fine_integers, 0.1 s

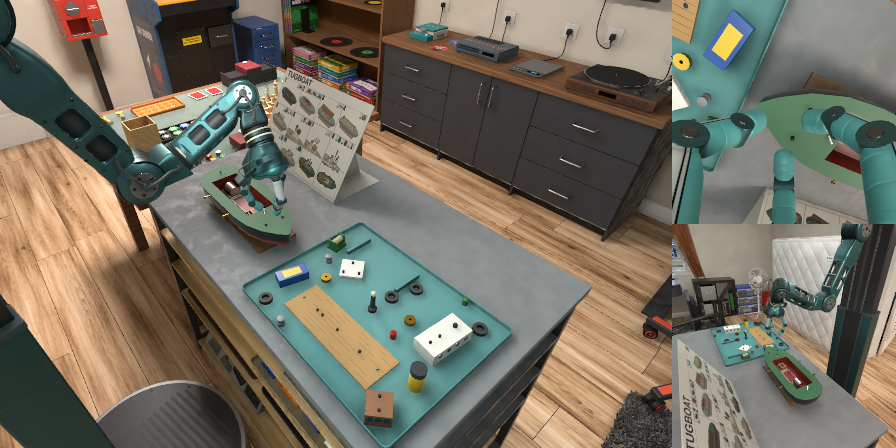R 438 -148 1004, 0 0 -100, 27 96 0, 34, tips 0 -25 153, 22 12 152, -22 13 153. Base. Camera -95 -762 1586, 61 48 -63, 62 -79 0
43818,-14768,100419,4217,31108,14,3373,0,-2500,15283,2157,1245,15225,-2216,1280,15262,0,0,0

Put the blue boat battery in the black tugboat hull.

43815,-14746,100422,4217,31106,-6,3372,0,-2497,15287,2085,1244,15171,-2189,1306,15266,1,0,-725
